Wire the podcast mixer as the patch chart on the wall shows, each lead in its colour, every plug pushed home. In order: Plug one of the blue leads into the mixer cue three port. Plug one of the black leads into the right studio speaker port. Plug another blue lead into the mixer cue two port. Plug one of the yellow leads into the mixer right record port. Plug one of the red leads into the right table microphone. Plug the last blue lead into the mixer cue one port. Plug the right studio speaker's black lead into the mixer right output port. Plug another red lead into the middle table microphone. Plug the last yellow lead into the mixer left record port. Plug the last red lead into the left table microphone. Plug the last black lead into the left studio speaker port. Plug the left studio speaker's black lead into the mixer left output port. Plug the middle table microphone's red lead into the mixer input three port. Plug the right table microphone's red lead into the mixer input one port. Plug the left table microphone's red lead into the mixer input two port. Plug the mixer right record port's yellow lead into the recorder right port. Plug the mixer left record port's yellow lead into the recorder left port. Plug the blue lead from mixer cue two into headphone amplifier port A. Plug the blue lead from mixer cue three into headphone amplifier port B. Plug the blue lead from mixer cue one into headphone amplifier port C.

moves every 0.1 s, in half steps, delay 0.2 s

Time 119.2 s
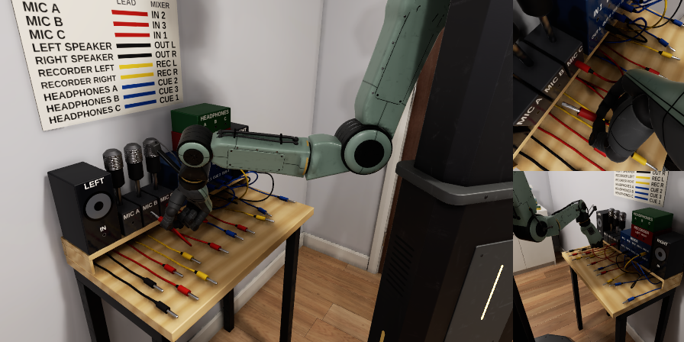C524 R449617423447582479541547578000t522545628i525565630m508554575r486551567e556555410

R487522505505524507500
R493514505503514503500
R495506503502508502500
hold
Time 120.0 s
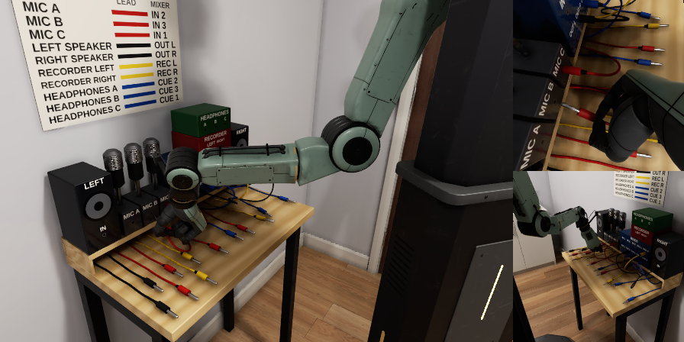C524 R445624426436577500559550563000t522545628i525565630m508554575r486551567e550553409

R493504505
R490504506
R490504508
R490502508
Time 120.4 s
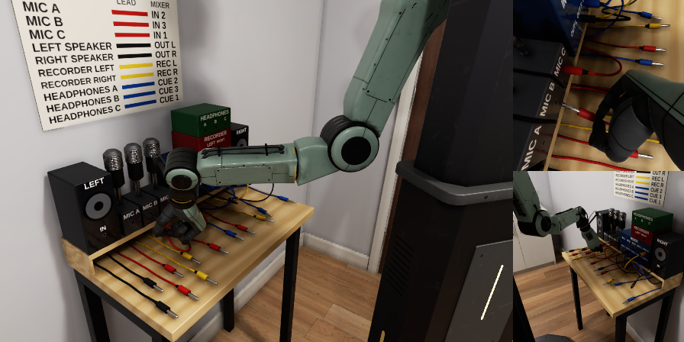C524 R444624427436577499559550563000t522545628i525565630m508554575r486551567e549553409

R492500508
R492498506
R493498505
R495496505501498496500
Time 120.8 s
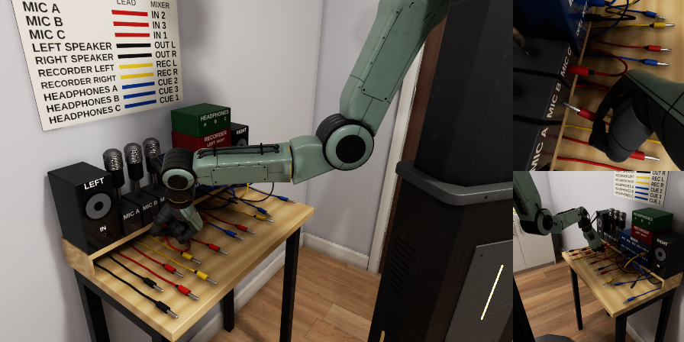C524 R442625429436577499559550563000t522545628i525565630m508554575r486551567e546552410

R496492507502496492500
R500484508503496488500
R503476507503494486500
R503472507504492484500
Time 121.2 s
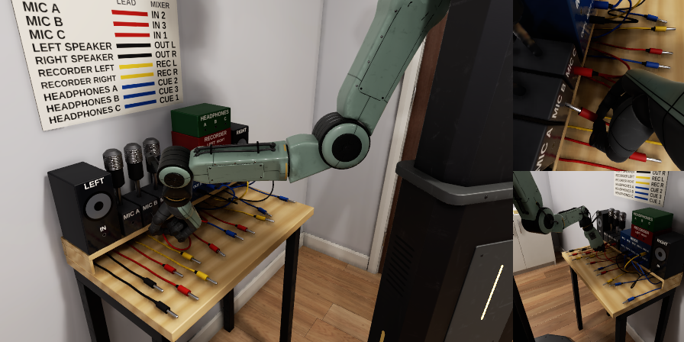C524 R441624429439579499560547565000t521546628i525565630m508554575r486551567e544551410

R503472507504494484500
R502474509504494484500
R500476508504494484500
R501482506503496486500
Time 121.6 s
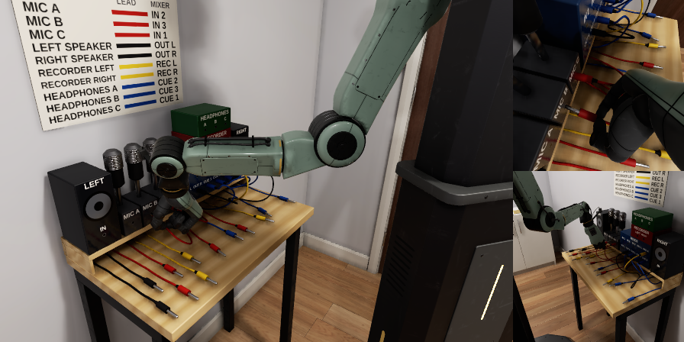C524 R444620430448586498562539568000t521546628i525565630m508554575r486551567e542551410

R502488502502496490500
Rt502508496i501492496r500501500
Rt502505498i501495498
Rt502504498i501496498
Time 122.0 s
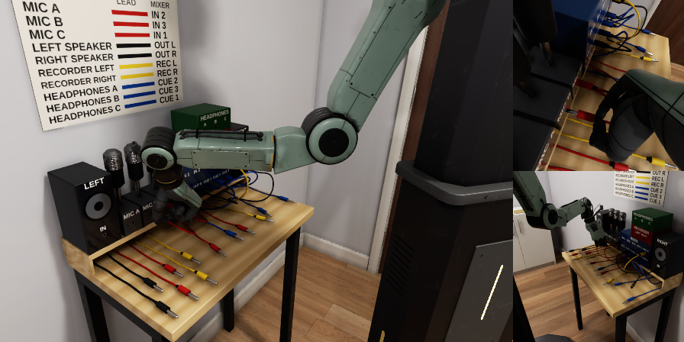C524 R445617431457590498563531571000t521546628i525565630m508554575r486551567e538549410

hold
hold
hold
hold
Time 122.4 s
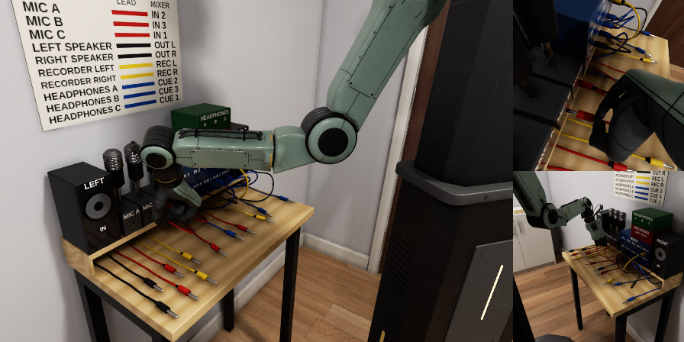C524 R445616431457590498563531572000t522545629i525565631m508554575r486552567e538549410

R495500503507500497500
R490500506516502493500
R486500507523502491500t501505498i501495498
R482500508525502489500t501506497i501494497
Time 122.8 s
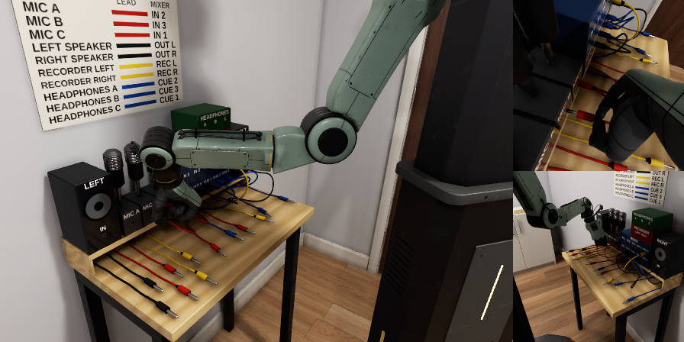C524 R444616432458591500563529572000t522545629i525565631m508554575r486552567e537549409

R481500510522502493500t501507497i501493497
R477498511515502499500t502508496i501492496
R476498515507500504500t502509496
R478498517505500503500t502510495i502490495
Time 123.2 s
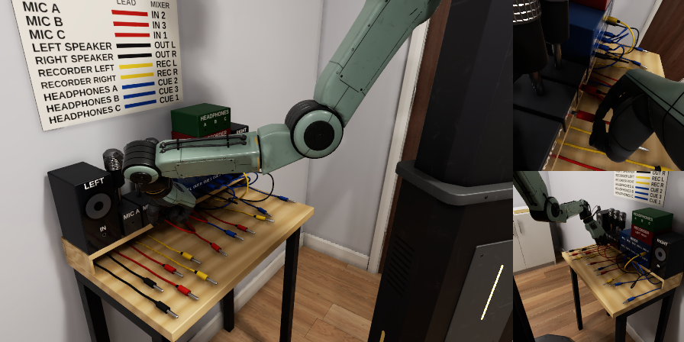C524 R442617433465592516565512575000t521546629i525565631m508554575r486552567e529545406

R478498515503500505500
R476498515503500505500
hold
hold
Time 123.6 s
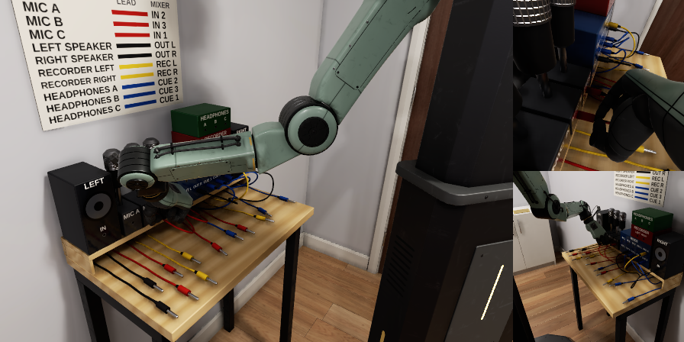C524 R441617435464591520566510575000t521546629i525566631m508554575r486552567e526543406

R476498513t502509495
R479498512t502506497i501494497m500499503r500498503
R486496507t501499499i500502499m500499507r500497508
R493496505t501494500i499507500m500498510r500498507
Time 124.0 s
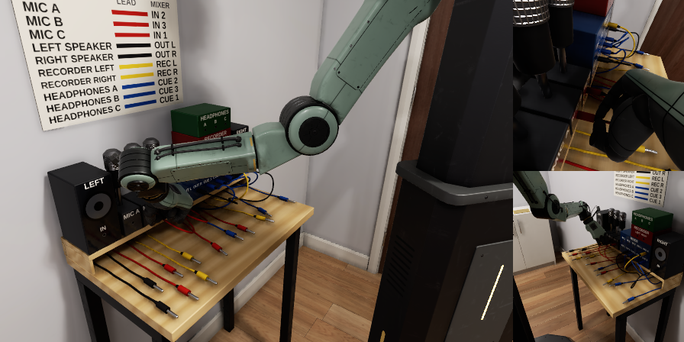C524 R441617435463590521566509575000t521546628i525566631m508554575r486552567e526543406

R500498502t501493500i499508500m500499507r500498508
R507498497t502493501i499507500r500499506
R512494491t503494501i500502500m500500503
R515490489t501497501
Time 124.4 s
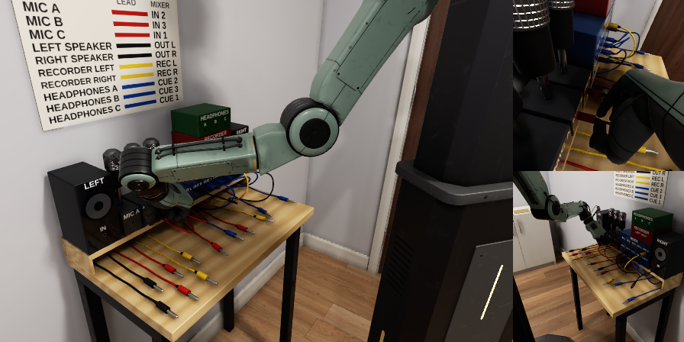C524 R440617435462590521566510575000t520542627i524571630m508552585r486549575e528544406

R520484486t500501500m500500503
R522476485498498502500m500500503
R529474482493492503500
R536472477489482504500
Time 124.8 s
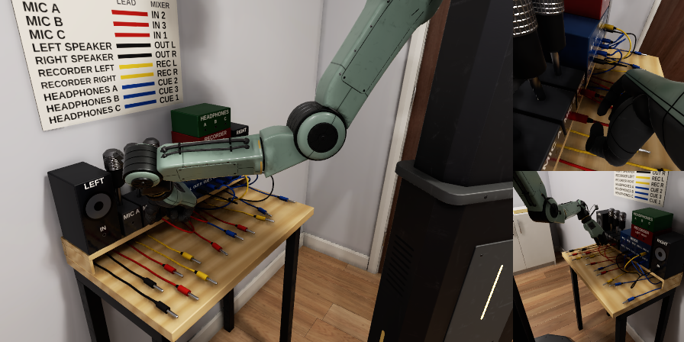C524 R443614433462590521565510575006t523537629i524574630m508552588r486548580e532546405

R541478474485472505500
R541484472481466504500
R541488472477456501500
R539494474476444497500
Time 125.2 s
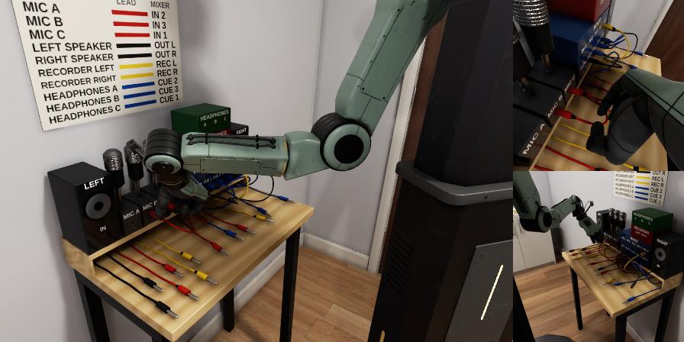C524 R451608427458590508555518582004t523539628i524574630m508552590r486548580e546552407

R534498475481436494500
R528502478488432491500
R521506480494430488500
R517506481499428487500
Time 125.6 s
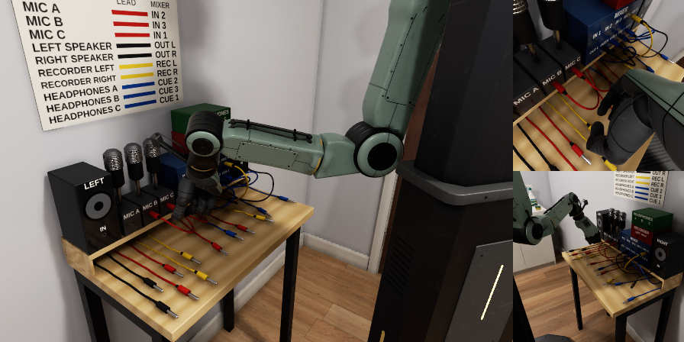C524 R459607420463590477519532593004t523539628i524573630m508552590r486548580e563556410

R514506483501428486500
R516508483503428486500
R514508483507428489500
R512510482508428492500
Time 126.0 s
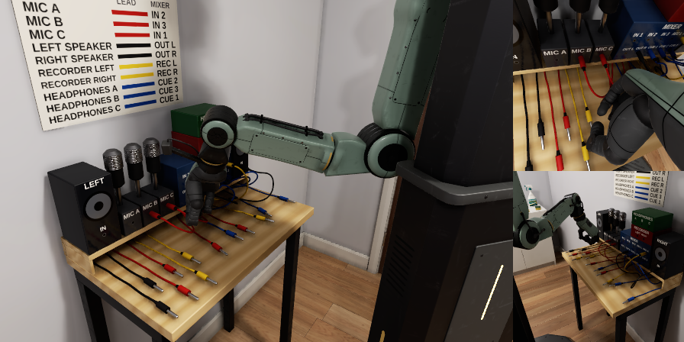C524 R465608415490592462471534590004t523539628i524573630m508552590r486548580e568557411

R512510482508428492500
R510512484511430496500
R505516487512430503500
R501520488511430507500
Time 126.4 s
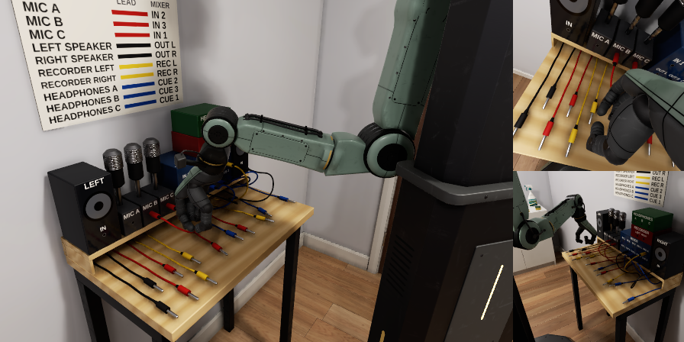C524 R469610411517594470430534563004t523539628i524573630m508552590r486548580e568557411

R497520493509430512500
R497520495507434516500
R497520495503436515500
R497520495501440515500
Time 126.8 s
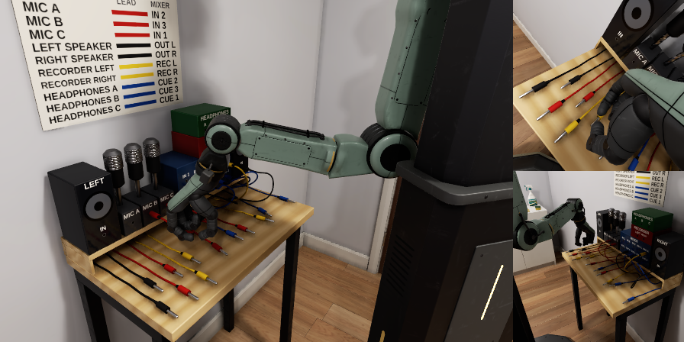C524 R469614409524597490405526520004t523539628i524573630m508552590r486548580e571557411

R495520497500442516500
R495524497498444516500
R495526497497446514500
R492526498495446513500
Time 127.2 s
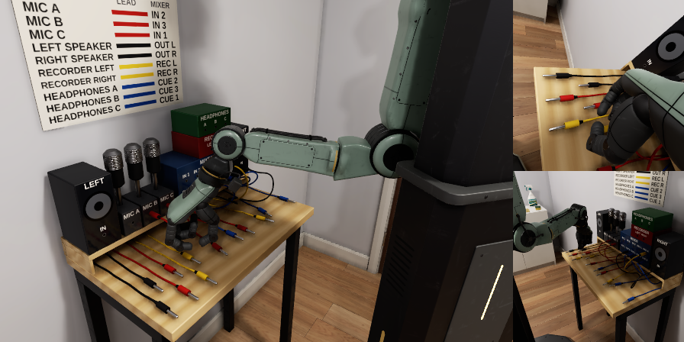C524 R468619409515599502405515474004t523539628i524573630m508552590r486548580e573557411

R492530500493448511500
R491530502494454509500
R491524502494466507500
R493514503495478503500
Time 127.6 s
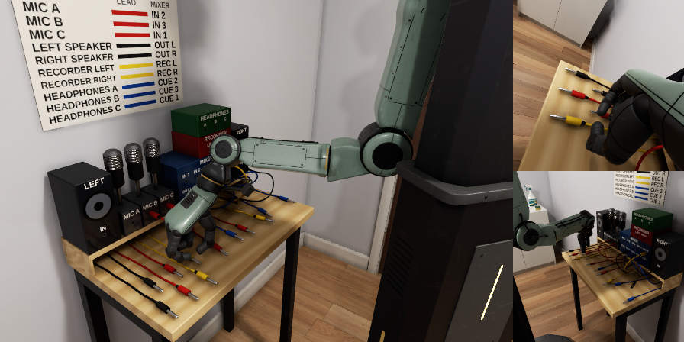C524 R466625408504600502422505437004t523539628i524573630m508552590r486548580e568556413

R498506502498490502500
hold
hold
hold
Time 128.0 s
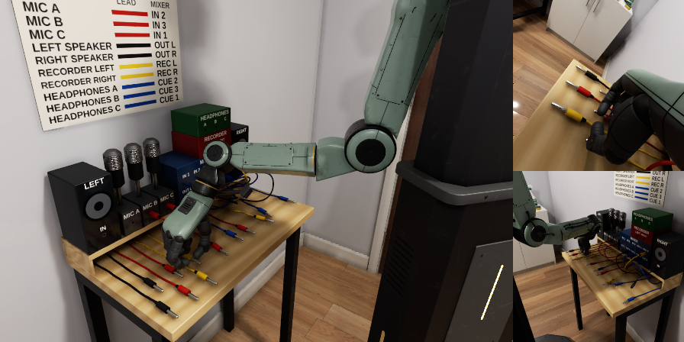C524 R464629408500600499435500424004t523539628i524573630m508552590r486548580e562556415

R505508495500494500500
R510516490500488500500
R513526489500488500500
R511530488500488500500
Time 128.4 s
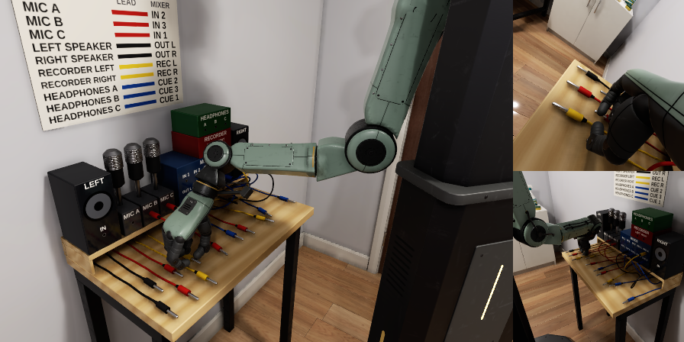C524 R465630408500600499436500423004t523539628i524573630m508552590r486548580e562556415

R508526492
R503518497500498500500
hold
R500502500
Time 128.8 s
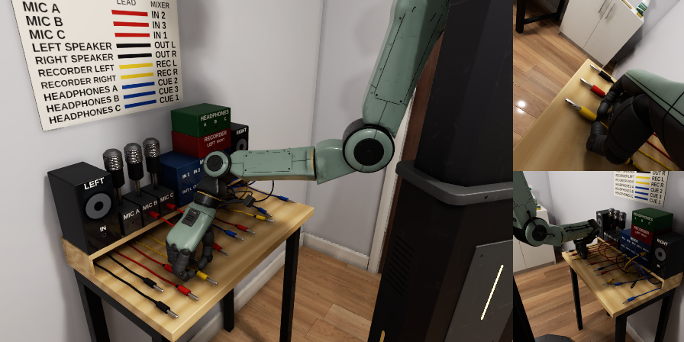C524 R467635406500600500443500418004t523539628i524573630m508552590r486548580e561556415

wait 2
Rt500502500i500497501
Rt499504500i500496501
hold
Rt500504500i501496500
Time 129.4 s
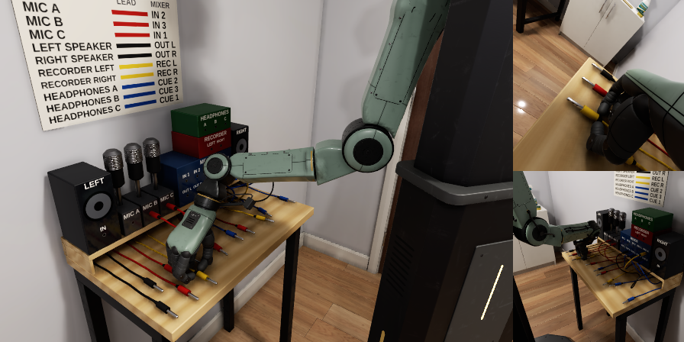C524 R467636406500600499443500418003t523540628i524572630m508552590r486548580e561555415

Ri500495500
Rt501499500i499500500
Rt500501498i500498499m500500498r500500499
Rt501505496i501496497m500499496r500500496
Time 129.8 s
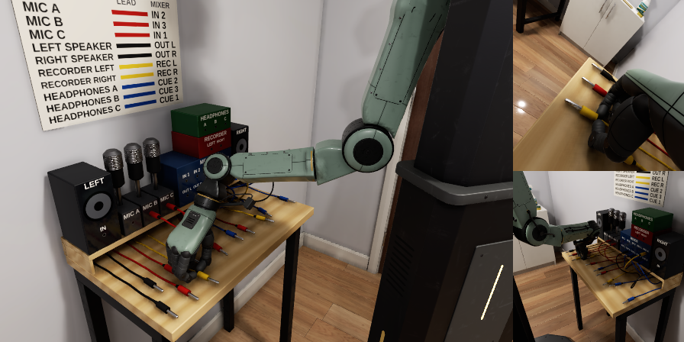C524 R467636405500600499443500418000t522544629i525567630m508552590r486548580e561555415

Rt501508496i501493496
Rt501508497i501492497m500500496r500500496
Ri501493497m500500496r500500497
Rt501507497m500500496r500500497
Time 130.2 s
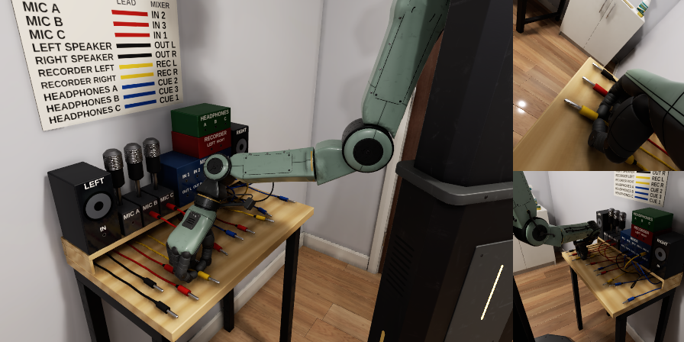C524 R467637406500600499443500418000t523545627i525566629m508551586r486548576e561555415

Rt501508497i502493497m500500496r500501497
Rm500500496r500501497
Rm500500496r500501497
R502498500
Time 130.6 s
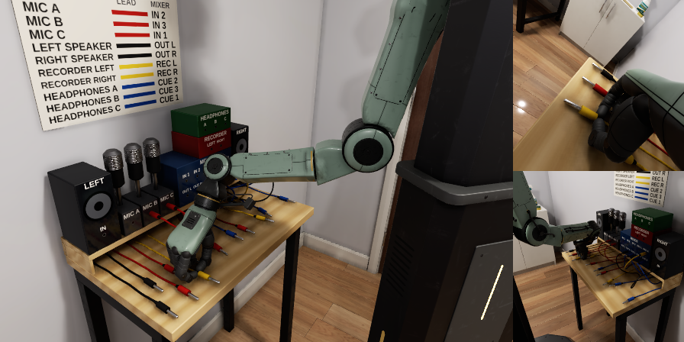C524 R467637406500600499443500418000t523545627i526566629m508552581r486549572e561555415

R504492499t501508496i500492496m500501498r500501497
R513482495502506498500
R525474487505516497500
R532466487505528495500t501509496m500502498r500502499
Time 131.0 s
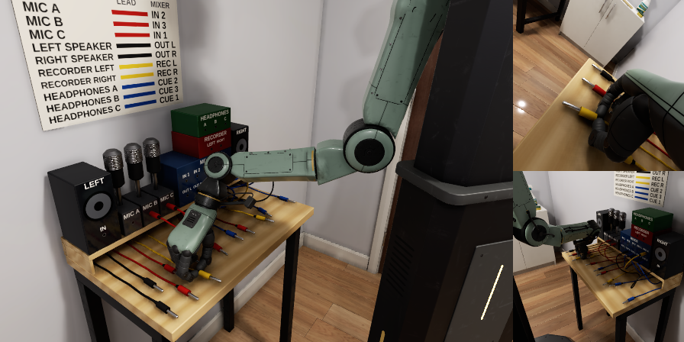C524 R468635406500600500442500418000t523546628i526566630m508552578r486550569e561556415

R533464491504542493500
R525468500504552493500
R508474510504556493500
R496480516502558490500
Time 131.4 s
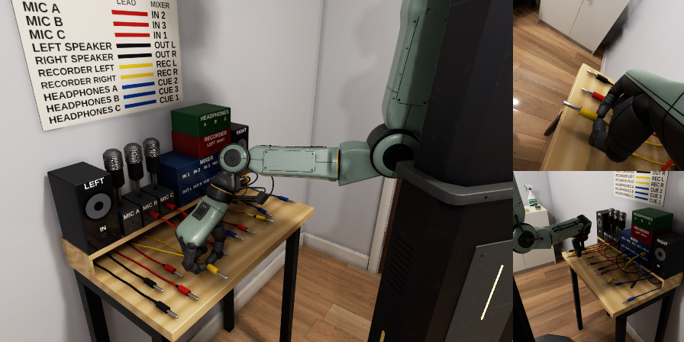C524 R475628403505600503423506436000t522546628i525566630m508554576r486552567e574557412

R488482518500560490500
R483482521500560492500
R483482523498560491500
R484482523498562491500
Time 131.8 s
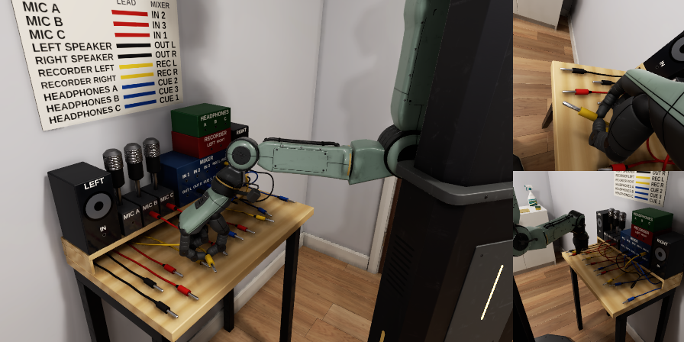C524 R474623407513599499404513476000t522546628i525566630m508554575r486552567e580557411

R484482523496564491500
R484482525494566492500
R487482530494568492500
R492480535491568494500
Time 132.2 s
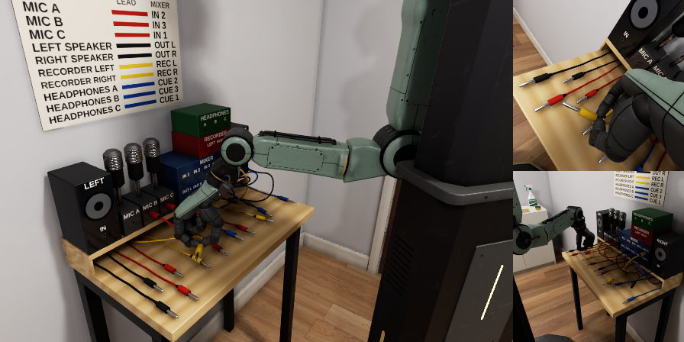C524 R470619412517598488405519523000t522546628i525566630m508554575r486552567e577557411

R500478543489568495500
R511480552488566497500
R517480559488566499500
R522478565485566501500
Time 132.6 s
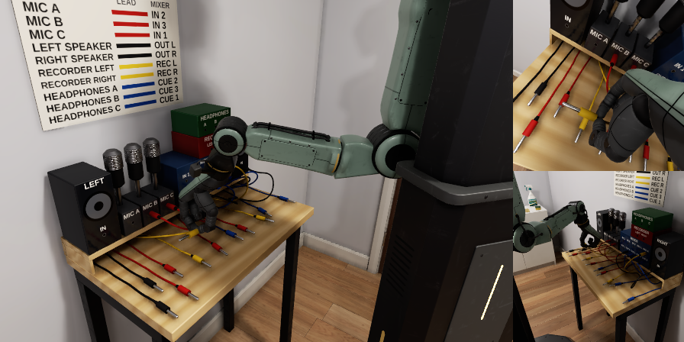C524 R469615420510596473430526566000t522546628i525566630m508554575r486552567e574557411

R526476567487566505500
R526476567488568506500
R524478567488568508500
R523480571488566509500
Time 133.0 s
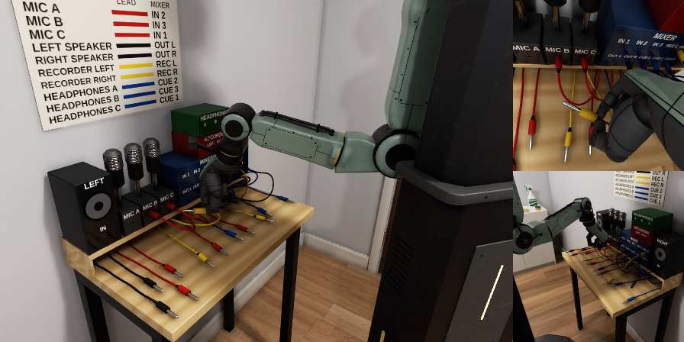C524 R473609434490592462469533589000t522546628i525566630m508554575r486552567e575557411

R525488578490562510500
R527496586492560508500
R528504591492558508500
R530508593493556511500
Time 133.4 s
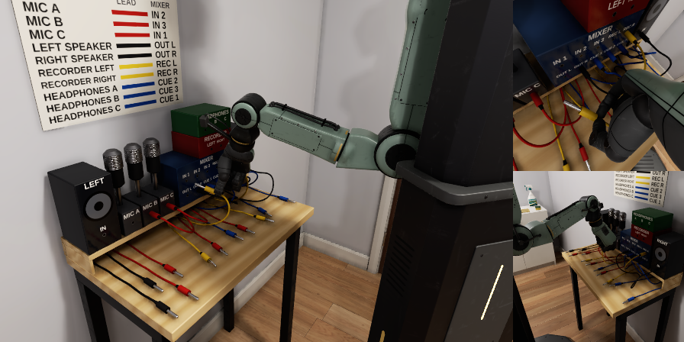C524 R478605451464587465512541590000t522546628i525566630m508554575r486552567e577557411

R525516588495554511500
R518522576498550510500
R509522558501542506500
R503522540503534505500
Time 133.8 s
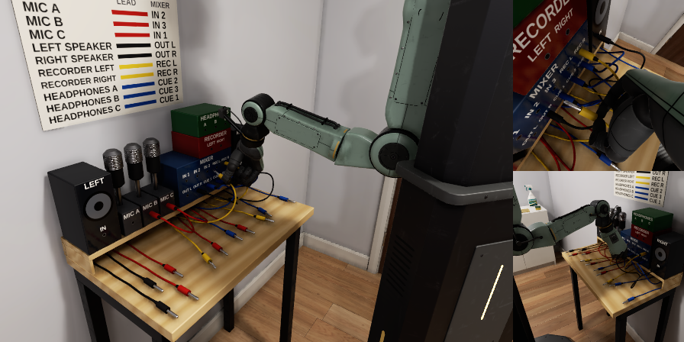C524 R483607471445581480544549575000t522546628i525566630m508554575r486552567e576557412

R499518524503524503500
R497512514502514500500
R499506506502506500500
hold
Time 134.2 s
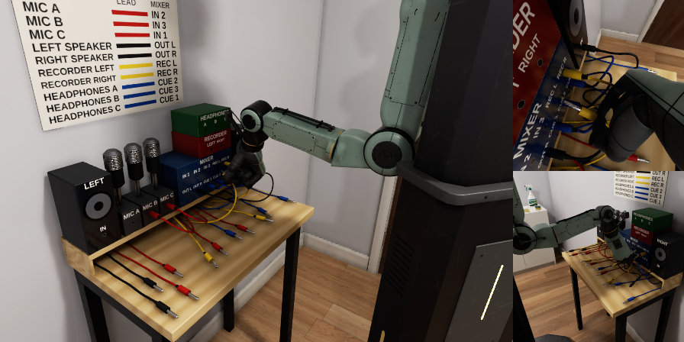C524 R483611480439579494558550564000t522546628i525566630m508554575r486552567e574557413

hold
hold
R495500503
R492502506
R490502508
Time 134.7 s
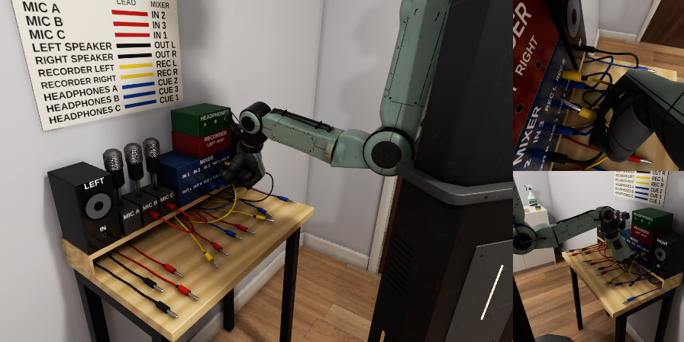C524 R483612480439579495559549564000t522546628i525566630m508554575r486552567e574557413

R488500506
R490500506
R492500506
R490500506
